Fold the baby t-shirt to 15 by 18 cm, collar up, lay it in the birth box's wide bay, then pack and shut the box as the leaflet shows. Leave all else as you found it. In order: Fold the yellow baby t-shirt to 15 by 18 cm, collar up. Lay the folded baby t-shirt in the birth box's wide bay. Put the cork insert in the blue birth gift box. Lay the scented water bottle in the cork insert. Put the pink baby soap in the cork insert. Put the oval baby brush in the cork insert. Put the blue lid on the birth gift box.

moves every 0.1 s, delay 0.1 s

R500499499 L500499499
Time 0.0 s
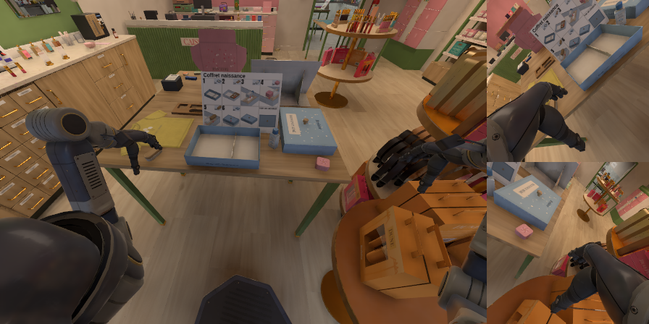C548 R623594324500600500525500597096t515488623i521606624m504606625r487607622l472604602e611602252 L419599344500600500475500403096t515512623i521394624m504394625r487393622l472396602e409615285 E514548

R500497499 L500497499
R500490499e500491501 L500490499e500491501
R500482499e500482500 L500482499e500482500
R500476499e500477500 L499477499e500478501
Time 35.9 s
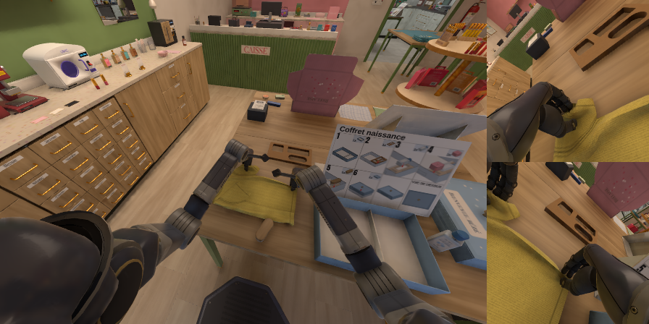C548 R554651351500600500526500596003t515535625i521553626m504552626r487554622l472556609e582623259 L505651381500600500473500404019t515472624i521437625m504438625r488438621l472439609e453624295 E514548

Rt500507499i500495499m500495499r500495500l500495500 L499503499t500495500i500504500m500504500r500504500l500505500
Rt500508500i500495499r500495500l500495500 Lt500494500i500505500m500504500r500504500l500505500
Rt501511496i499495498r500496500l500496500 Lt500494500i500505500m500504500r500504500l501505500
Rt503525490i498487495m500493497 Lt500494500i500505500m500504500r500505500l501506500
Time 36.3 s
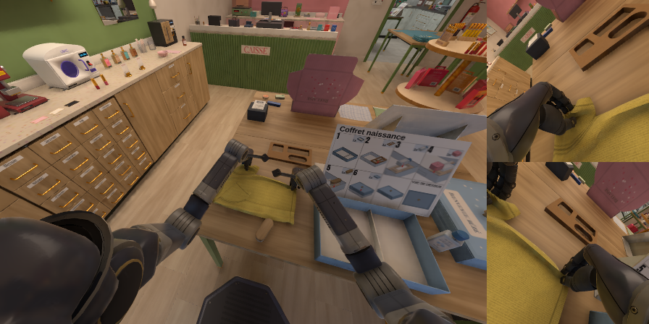C548 R554651351500600500526500596000t515538626i522551626m504550626r487548622l472550609e582623259 L505651381500600500473501404009t515467625i521443625m504443625r488443621l472445609e453624295 E514548

R500502500t505538481i497480491m501489494 Lt500494499i500505500m500504500r500505500l500505500
Rt506540479i498478490m501488494 Lt500493499i500505500m500504500r500505500l500504500
R500502499 Lt500493500i500505500m500504501r500505500
Rt505539479 Li500506499m500505500r500505500
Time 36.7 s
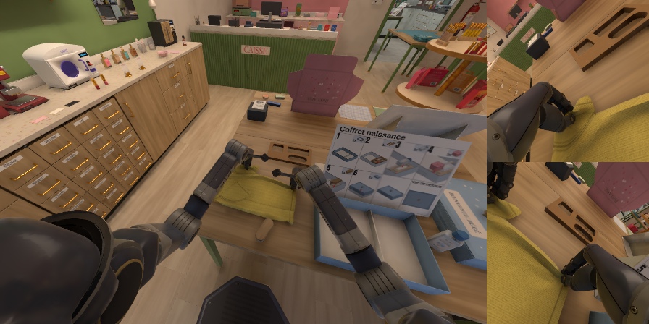C548 R554651351500600500526500596000t515539625i521550625m506549626r487547622l472549609e582623259 L504651381501600501473501404001t515463625i521447626m504447626r488449622l472451609e453624295 E514548

L499503498t500498499i500506498m500505499r500504500
L499503498t501489497i500507498m500503499
Lt503475490i499514494m500506496
R500502499 Lt505462482i498520491m501509495
Lt505459479i497522489m501510494
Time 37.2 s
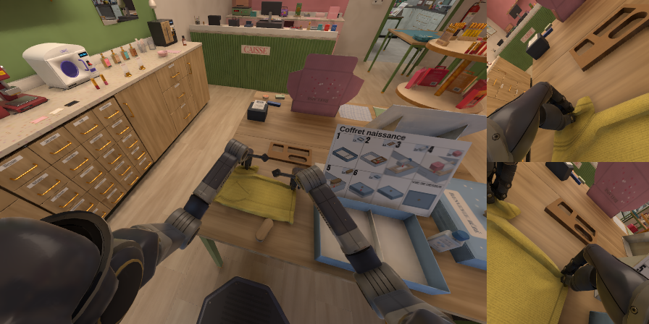C548 R554651351500600500526500596000t515540625i521550625m506549626r487547622l472549609e582623259 L504651381500600500473500404000t515461625i522448626m504449625r488453622l472451609e453624295 E514548

Lt505460479
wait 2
R500501499 L499498499
R500499499501500500500 L499494498
R499496498502500500500 L498487497502499500500
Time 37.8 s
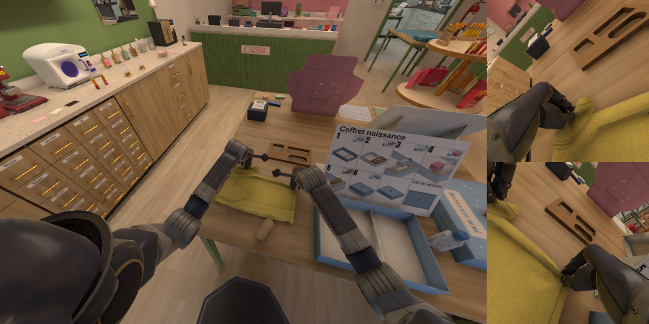C548 R554651351500600500526500596000t515540625i521550625m506549626r487547622l472549609e582623258 L504650380500600500473500404000t515460625i522448626m503449625r488453622l472451609e453624295 E514548

R499494497503500500500 L498480495503499499500
R499493496504500499500 L498478492503500499500
R499493496504500499500 L498479491504500499500
R499494496505500499500 L498481490504500499500
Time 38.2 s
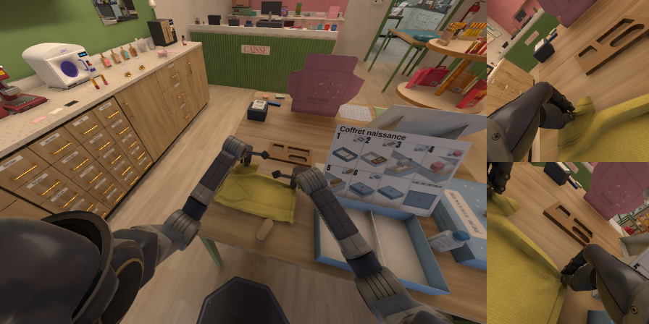C548 R553648350501600505526495596000t515540625i521550625m506549626r487547622l472549609e581624255 L503642378502600505474506404000t515460625i522448626m503449625r488453622l472451609e452625293 E514548

R500494497506500498500 L498483488505500499500
R499494496506500498500 L497484485506500499500
R498495494506500498500 L496484484506500499500
R498495493506500498500 L495487484506500498500
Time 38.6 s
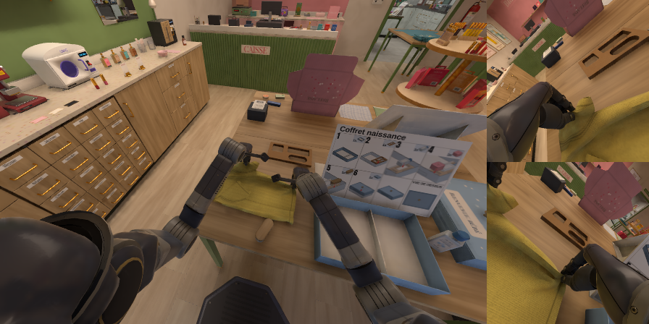C548 R553646349504599514526485595000t515539625i521550625m506549626r487547622l472549609e579627251 L502634372503599514474514404000t515460625i522448626m503449625r488453622l472451609e451627288 E514548

R499495494506500499500 L495490483505500498500
R499496493505500499500 L496491482505500499500
R499497492505500498500 L496492482506501499500
R498496493505500498500 L495494482505501499500
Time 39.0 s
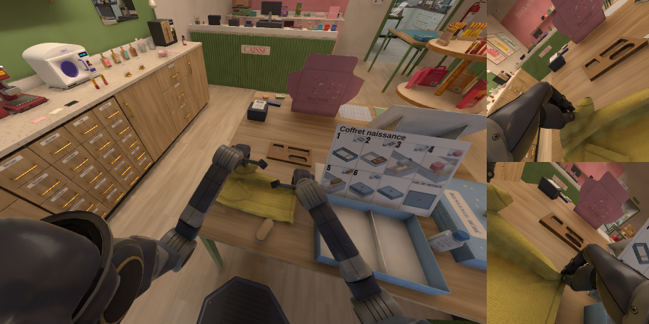C548 R553644346506597522525477594000t515539625i521550625m506549626r487547622l472549609e576630244 L500630365506597522474523406000t515460625i522448626m503449625r488453622l472451609e449631280 E514548

R498497493505500499500 L495496483504500499500
R499497495504500499500 L496498488503500499500
R500498496 L497499492502500499500
R499499498501500500500 L498500496
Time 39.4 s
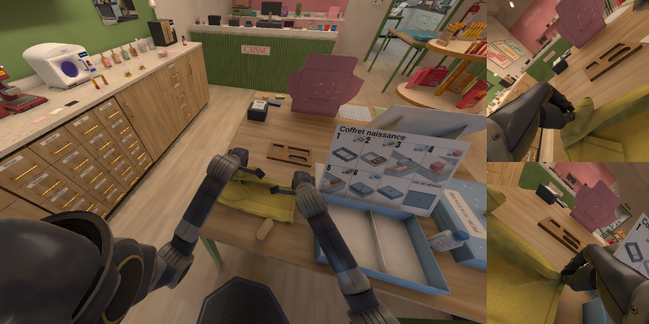C548 R552643345508596527525472593000t515539625i521550625m506549626r487547622l472549609e574632240 L499629360508596527474528408000t515460625i522448626m503449625r488453622l472451609e449633273 E514548

hold
hold
hold
hold
R500500498502500499500 L499502495502500500500
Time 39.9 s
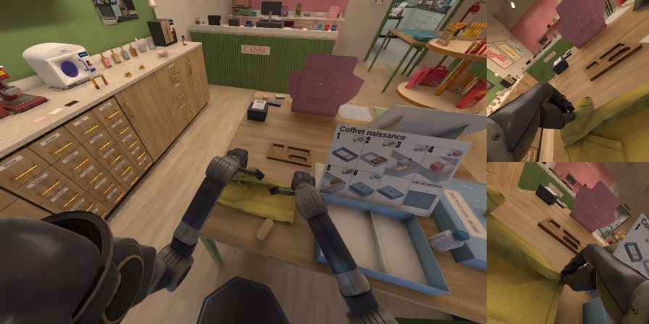C548 R552643345507596528525471592000t515539625i521550625m506549626r487547622l472549609e573632240 L499629360508596527474528407000t515460625i522448626m503449625r488453622l472451609e449633272 E514548

R499500497504500499500 L498504490504500499500
R499502495506500498500 L497506485506500498500
R498503493508500498500e480506477 L496508481508500498500
R497503493508500498500e474506475 L495511482508500498500
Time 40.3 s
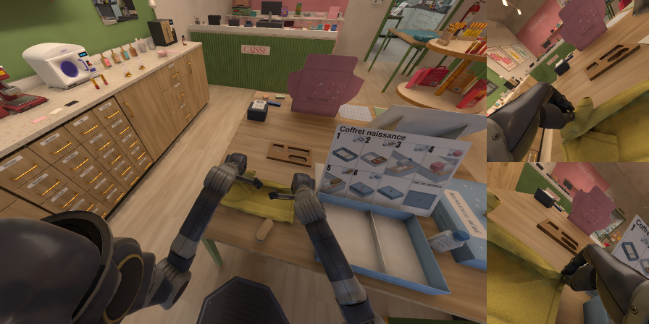C548 R552644343510593536524463590000t515539625i521550625m506549626r487547622l472549609e567634232 L497632355510593535475536410000t515460625i522448626m503449625r488453622l472451609e448635258 E514548

R498503495508501498500 L495512484507500498500
R498504496507500498500 L496513486506500499500
R498505496506500498500 L496514487505500499500
R499504496506500498500 L496516488505500499500
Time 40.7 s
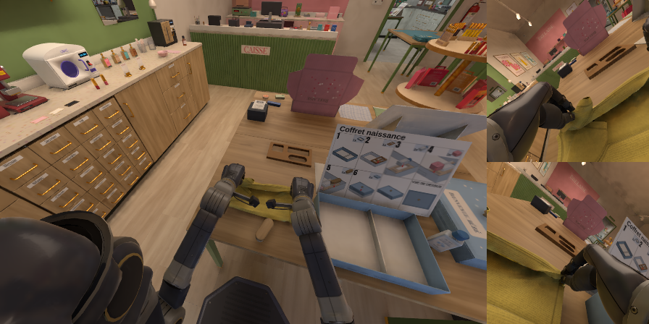C548 R551646342512588545524453585000t515539625i521550625m506549626r487547622l472549609e550635222 L496638349512589543476545414000t515460625i522448626m503449625r488453622l472451609e449634241 E514548

R499504496506500498500 L496517490505500499500
R499505496505500498500e469494487 L497516491504500499500
R499506496504500499500e477494490 L498515493503500499500
R500504497 L499512495502500499500
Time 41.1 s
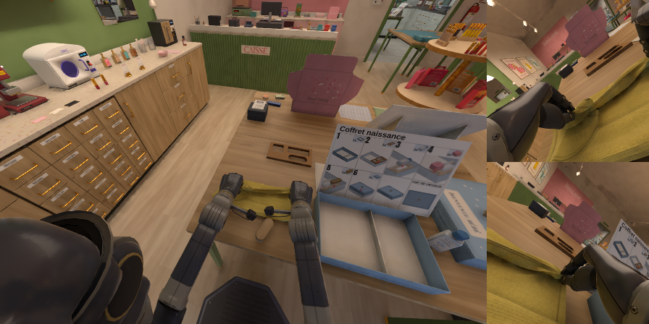C548 R551648341514585551522447582000t515539625i521550625m506549626r487547622l472549609e537633216 L495645346513586549477551417000t515460625i522448626m503449625r488453622l472451609e450631230 E514548

R500502498502500500500 L500507497
L500503498
hold
hold
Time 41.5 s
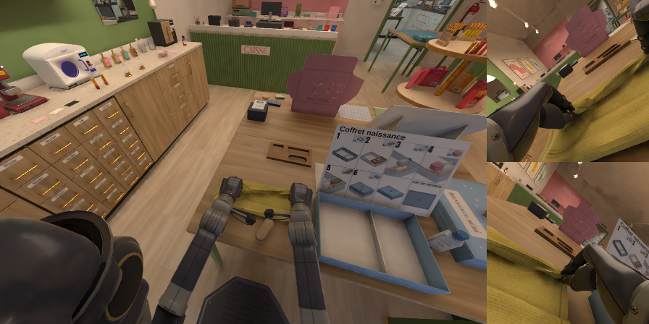C548 R551648341514584553522445581000t515539625i521550625m506549626r487547622l472549609e535632215 L495647345513586550477551417000t515460625i522448626m503449625r488453622l472451609e450631228 E514548

R500499498498500500500t505538479 L500500498499500500500t505463480
R500498498495500501500t504527487i499488495m498496496r500505501l499505501 L500500498498500500500t503474487i498514494m501503497r499494501l499494501
R500498498495500501500t501504496i500506500m499510499r500511500l499514501 L499499498497500501500t501498497i499495499m501490500r500487501l498485501
R501498498495500501500t500487500i500516501m498518500r499519500l500521501 L499498498497500501500t500516499i499484500m501483500r500478500l499480500
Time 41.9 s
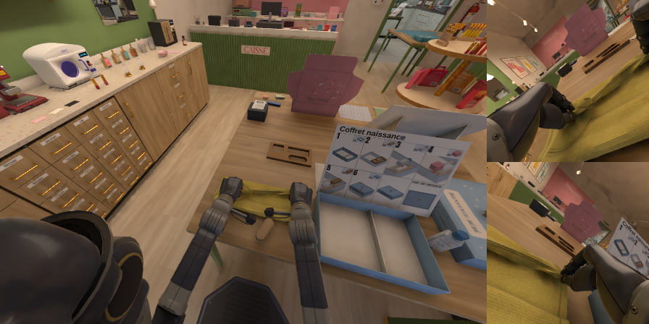C548 R551648340514587548523450584000t515540624i522552626m504551625r487552622l471554610e539633217 L494647345513587547477549416000t515459624i522446626m504446625r487447622l471445610e450631229 E514548

R500498498495500502500t500483500i499519499m500516500r500514500l501515500 L499498498496500501500t500520500i499482499m500486500r500484500l501484500
R500497498495500502500t500482501i500517499m499513500r501509500l501507499 L499498498496500501500t500520501i499484499m500487500r501492499l501492499
Rt500492500i500507499m500506500r501506500l501504499 Lt500508500i500494499m500494500r500495499l501494499
Rt500499500i500501500 Li500499500
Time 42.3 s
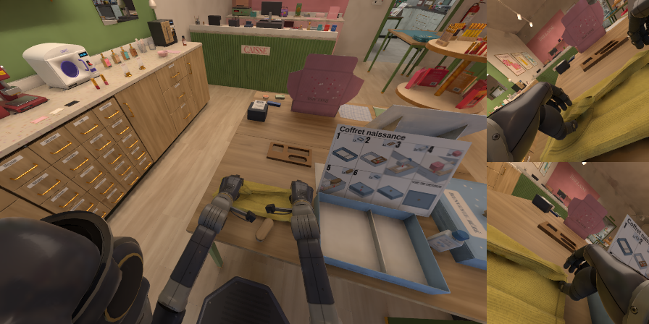C548 R551648340512590542524456587032t515523624i521571625m504569625r488567622l472569610e544634220 L494647344512590543476544414035t515479624i521428625m504429625r488432621l472429610e449632231 E514548

Lt500499500
hold
Ri500499500
R500500499
hold
R500499500499500500500 L501500500499500500500
R500498502497500501500 L502499501497501501500
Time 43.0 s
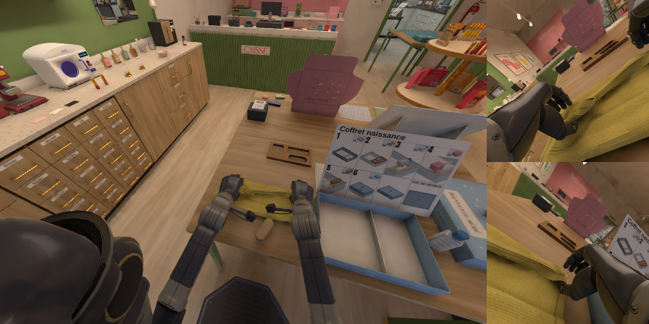C548 R551648340512590542524456587030t515524624i521569625m504570625r488570622l472572609e545635220 L494647344512590543476544414034t515478624i521429625m504429625r487429621l472426609e449632231 E514548

R501500503494499502500 L503498503494502502500
R502501505490497502500 L504497506491503502500
R502500507488496502500 L505498506489504503500
R502498507488496503500m500499500 L506498505488504504500
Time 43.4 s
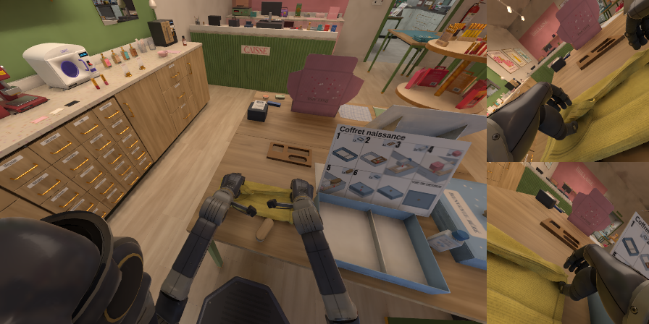C548 R551648342509594532522467592030t515524624i521569625m504570625r488570622l472572609e570633233 L495646346511594532472534410034t515478624i521429625m504429625r487429621l472426609e449634243 E514548

R499497506488496503500 L505498504487505505500
R498497504487495502500 L504499502487505505500
R497499503487494502500 L504500500488506504500
R497502502487493502500 L504503499488506505500
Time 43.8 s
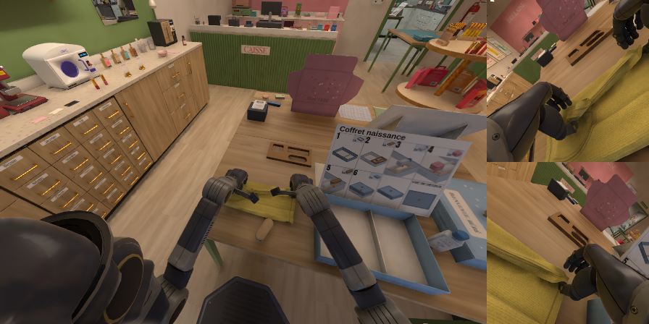C548 R551648343503599514517486598030t515524624i521569625m504569625r488570622l472572609e581627247 L498646346505599513464514408034t515478624i521429625m504429625r487429621l472426609e449635259 E514548

R497505500488494502500 L503505497489506505500
R498504496491497502500 L501504494491504504500
R498502492494499501500 L498502490494501502500
R497499489496500500500 L496500486497500501500
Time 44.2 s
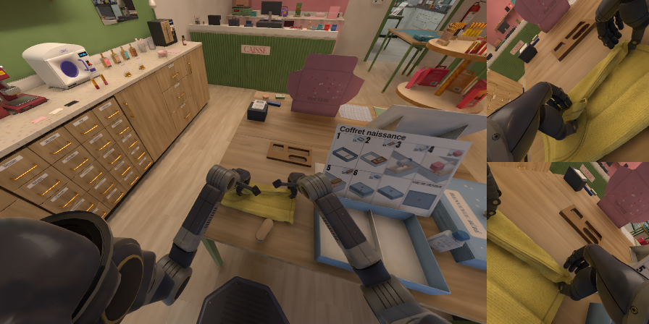C548 R550650342500600498510502599030t515524624i521569625m504569625r488570622l472572609e584624252 L498648344499600498457498410034t515478624i521429625m504429625r487429621l472426609e449634266 E514548

R496498487498500500500 L495500483498500501500
R496499488 L495499483
R497500489 L496499484
R498500490 L496499486
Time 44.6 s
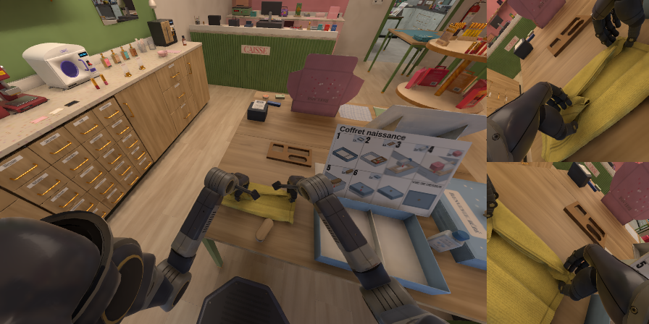C548 R548649337500600495510505599030t515524624i521569625m504569625r488570622l472572609e583626250 L496648337498600495457495410034t515478624i521429625m504429625r487429621l472426609e449635260 E514548

R498500491 L496499488
R498501493 L497499490
R498500496 L498500493
R498500498
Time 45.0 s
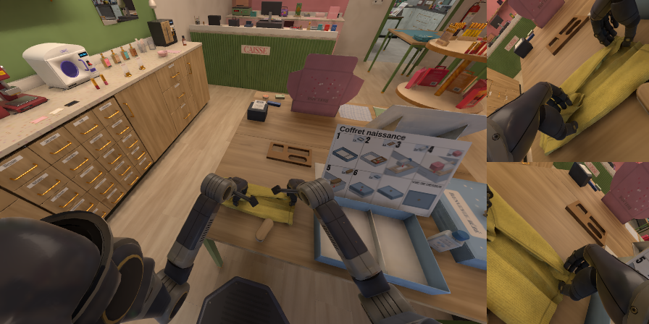C548 R547650334500600495510505599030t515524624i521569625m504569625r488570622l472572609e582627248 L495648333498600495457495410034t515478624i521429625m504428625r487429621l472426609e449635256 E514548

R499500499
hold
hold
R499496499501500500500 L499495498501500500500
R499492498502501500500 L499489498502501499500
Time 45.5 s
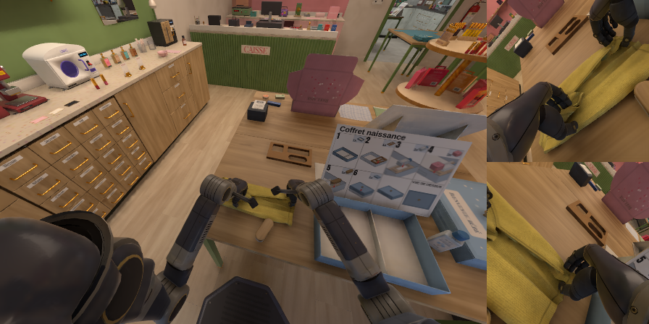C548 R547650334500600495510505599030t515524624i521569625m504569625r488570622l472572609e582627247 L495648332498600495457495410034t515478624i521429625m504428625r487429621l472426609e449635256 E514548

R499489498503502500500 L499483498503502499500
R500488497504503500500 L497478499503503499500
R499491497502503500500 L497477501502505499500
R499495497501503499500 L497480503501506499500
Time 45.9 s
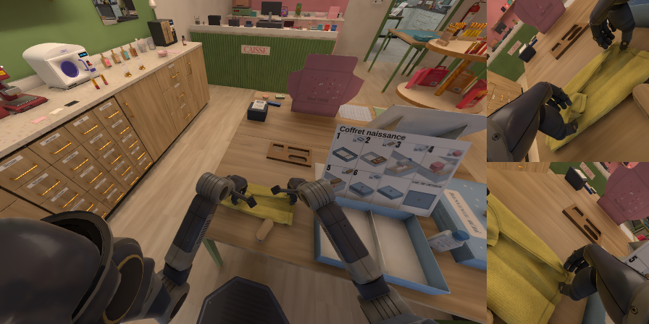C548 R547645333500600500513501599030t515524624i521569625m504569625r488570622l472572609e581627247 L494640332499600500453499412034t515478624i521429625m504428625r487429621l472426609e449635259 E514548

R499497497500503499500 L496481504500508500500
R498498495500503500500 L494481505500509500500
R498497494500503500500 L492482508500510500500
R498498492500503500500 L491484510500512500500e493494527
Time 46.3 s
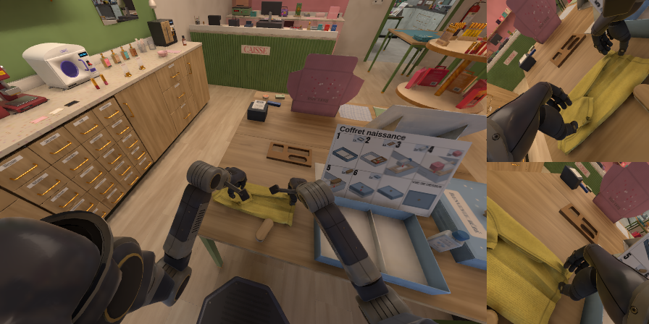C548 R546644332500600500518500598030t515524624i521569625m504569625r488570622l472572609e580628247 L492632335500600500443500418034t515478624i521429625m504428625r487429621l472426609e448634269 E514548

R498498491500504500500 L491486512500514500500
R497498490500504500500 L490487513500514500500
R497499491500503500500 L489488514500514500500
R497500491500503500500e499501498 L490490513500513500500
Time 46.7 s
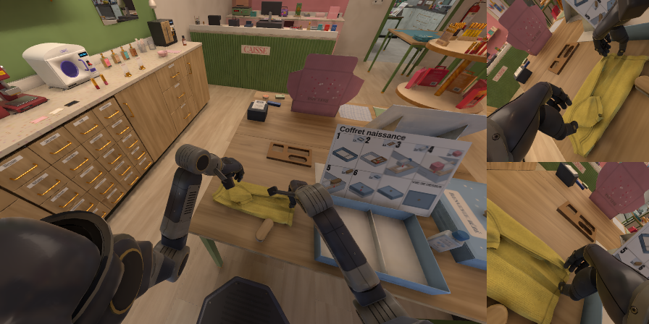C548 R545643328500600500523500597030t515524624i521569625m504569625r488570622l472572609e578629245 L488626341500600500427500432034t515478624i521429625m504428625r487429621l472426609e445631280 E514548

R497499493 L493493510500510500500
R498499495500501500500 L495496507500507500500
R499500497500501500500 L497498504500504500500
hold
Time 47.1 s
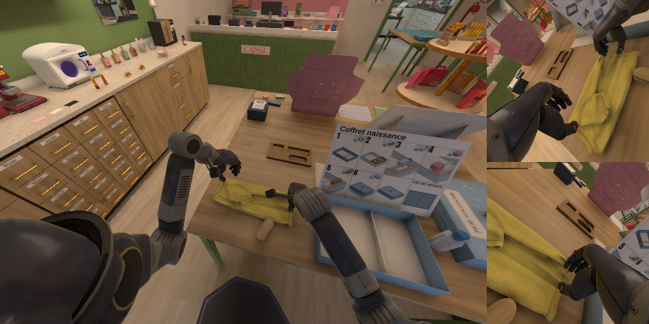C548 R544643326500600500526500597030t515524624i521569625m504569625r488570622l472572609e578630244 L485623345500600500418500443034t515478624i521429625m504428625r487429621l472426609e443628285 E514548

hold
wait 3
L501500498
hold
hold
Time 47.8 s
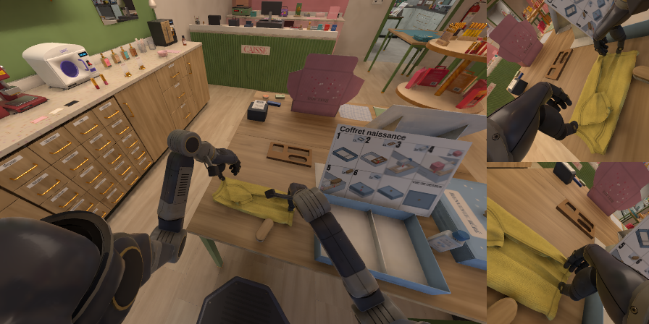C548 R544643326500600500526500597030t515524624i521569625m504569625r488570622l472572609e578629244 L485623345500600500418500443034t515478624i521429625m504428625r487429621l472426609e443628285 E514548

hold
Rt500492500i500508500m500509500r500508500l500508500
Rt500484500i500516500m500516500r500516500l501514500
Rl501512500
hold
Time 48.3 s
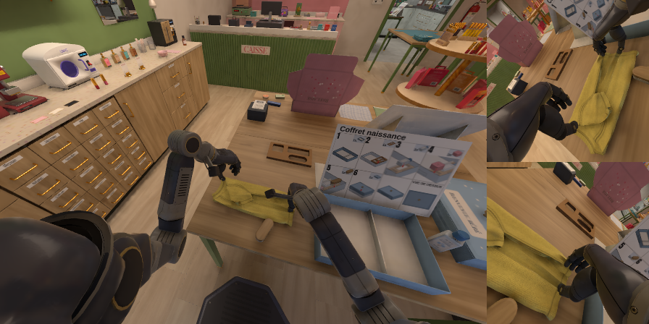C548 R544643326500600500526500597051t515514625i521580625m504580626r488581622l473583610e578629244 L485623345500600500418500443034t515478624i521429625m504428625r487429621l472426609e443628285 E514548

Rm500503500l499503500
hold
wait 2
R499500499
R498503499
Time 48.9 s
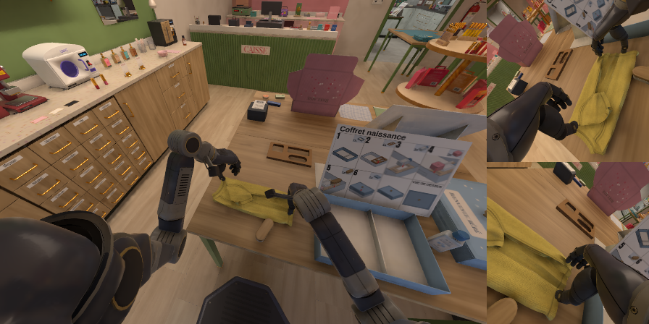C548 R544643326500600500526500597062t515508624i521585625m504585625r488586622l472588610e577629244 L485623345500600500418500443034t515478624i521429625m504428625r487429621l472426609e443628285 E514548

R496506500
R494509501
R493509502
R494508502
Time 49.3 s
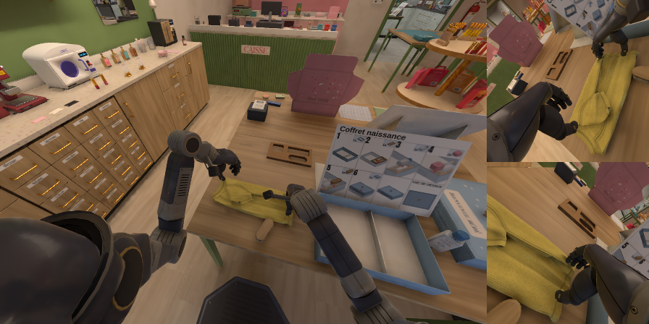C548 R542647327500600500526500597062t515508624i521585625m504585625r488586622l472588610e576630243 L485623345500600500418500443034t515478624i521429625m504428625r487429621l472426609e443628285 E514548

R495506501
R495504499
R497503499
hold
